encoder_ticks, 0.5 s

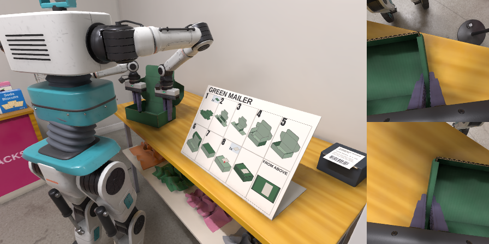R joints 93 30 -123 95 91 -59 73, 451 -160 809, -1 0 -100, 17 99 0, 9. L joints 54 13 -63 77 52 -96 42, 498 66 814, 0 0 -100, 18 98 0, 9. Torso joints 398. Base. Camera -468 -657 1264, 83 37 -42, 39 -92 -3
3102,2391,651,3128,3079,1380,2881,9,2663,2198,1335,2919,2636,952,2528,9,398,0,0,2048

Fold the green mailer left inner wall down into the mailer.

3064,2325,695,2924,3152,1348,2619,43,2676,2172,1358,2839,2623,961,2592,6,396,0,0,2048
